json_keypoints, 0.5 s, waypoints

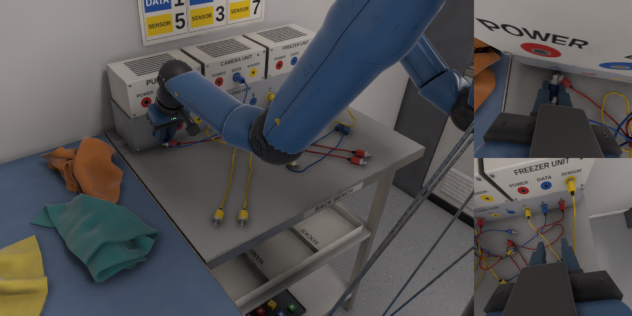R 543 -224 183, 53 0 -85, 0 -100 0, 32. L 660 251 54, 42 0 -91, -1 -100 -1, 18. Base. Camera -162 613 629, 65 -48 -59, -58 -82 2
{"right": {"points": [479.4, -223.8, 284.9, 543.0, -198.2, 183.1, 542.8, -250.3, 183.2]}, "left": {"points": [610.4, 250.7, 162.9, 660.1, 231.9, 53.6, 660.5, 269.9, 53.8]}, "base": [0.0, 0.0, 0.000]}

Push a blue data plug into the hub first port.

{"right": {"points": [480.3, -223.9, 284.6, 543.8, -198.3, 182.7, 543.6, -250.3, 182.8]}, "left": {"points": [619.2, 250.7, 157.2, 676.8, 240.7, 51.9, 677.0, 260.7, 52.0]}, "base": [-0.1, -0.3, 0.000]}
